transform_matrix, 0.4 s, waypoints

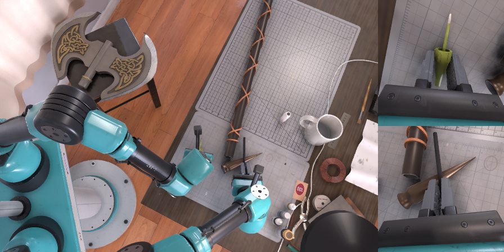R 798 -106 43, 27 74 -62, 94 -34 1, 6. L 659 -15 20, 15 26 -96, 88 -47 1, 24. Camera 580 -145 1081, 7 22 -97, 96 -28 0
right matrix: 0.205 0.941 0.271 0.798 0.582 -0.340 0.739 -0.106 0.787 0.006 -0.617 0.043; gripper: 0.006
left matrix: 0.451 0.880 0.145 0.659 0.842 -0.474 0.257 -0.015 0.295 0.006 -0.956 0.020; gripper: 0.024

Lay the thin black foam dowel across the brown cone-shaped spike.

right gripper: 0.021
left matrix: 0.452 0.880 0.146 0.659 0.842 -0.475 0.255 -0.015 0.294 0.008 -0.956 0.019; gripper: 0.040
